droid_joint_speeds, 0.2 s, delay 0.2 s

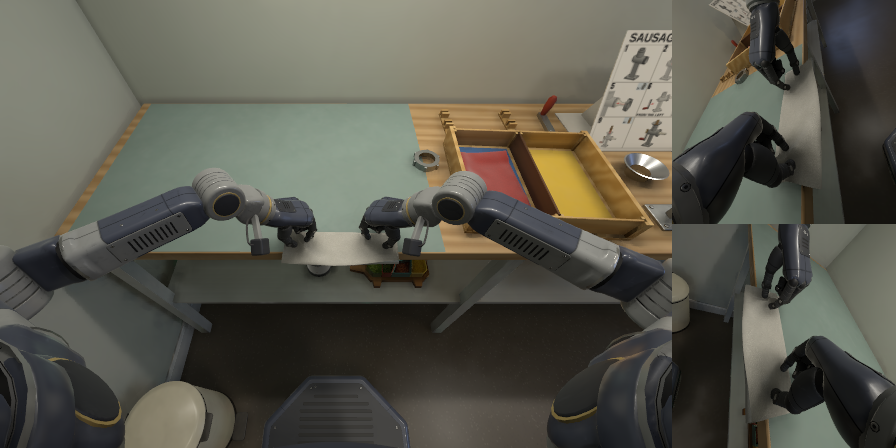R joints 54 66 -97 104 69 -52 -8, 449 -94 877, 0 0 -100, 54 84 0, 17, tips 15 24 124, 16 69 125, 6 44 74, -10 40 66, -22 39 59. L joints 51 67 -98 102 74 -51 -14, 447 82 877, 1 0 -100, -45 89 0, 6, tips 15 -32 123, 16 -62 125, 7 -44 69, -10 -41 61, -21 -40 56. Torso joints 582. Base. Head 0 55. Camera 105 0 1432, 57 0 -82, 0 -100 0

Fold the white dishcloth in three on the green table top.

[0.07, 0.04, 0.08, 0.12, 0.04, -0.04, 0.05, 0.79, 0.000, 0.000, 0.000, 0.000, 0.000, 0.000, 0.000, 0.000, 0.000, 0.000, 0.000, 0.000, 0.000, 0.000, 0.000, 0.05, 0.08, 0.03, 0.18, -0.15, 0.02, 0.38, 0.85, 0.000, 0.027, 0.004, 0.001, -0.024, 0.000, 0.000, 0.001, 0.008, 0.000, 0.004, 0.017, 0.000, 0.005, 0.005, -0.004, 0.000, 0.000, 0.00, 0.00, 0.00]
